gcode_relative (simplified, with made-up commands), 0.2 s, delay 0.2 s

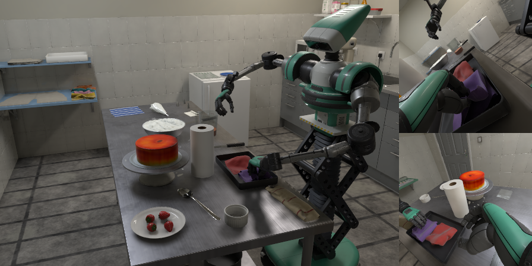R 423 -261 1076, -12 71 -69, 99 17 0, 26, tips 15 26 124, 21 67 125, 4 67 125, -12 68 122, -28 70 109. L 428 100 871, -2 -37 -93, 7 93 -37, 0, tips 13 -40 125, 23 -50 126, 4 -50 126, -13 -47 122, -28 -49 110. Base. Camera 1147 1364 1594, -31 -89 -34, -94 33 -1

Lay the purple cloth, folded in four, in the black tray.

T1 G91 G1 X0.0 Y0.0 Z0.0 A0.0 B0.0 C0.0 S25.9
T2 G91 G1 X0.0 Y0.0 Z0.0 A0.0 B0.0 C0.0 S31.1
T2 M100 (thumb) -0.3 14.4 0.0
T2 M100 (index) -0.2 -9.3 -1.0
T2 M100 (middle) -0.2 -9.2 -0.8
T2 M100 (ring) 1.0 -8.5 -0.9
T2 M100 (little) 0.9 -7.9 0.0
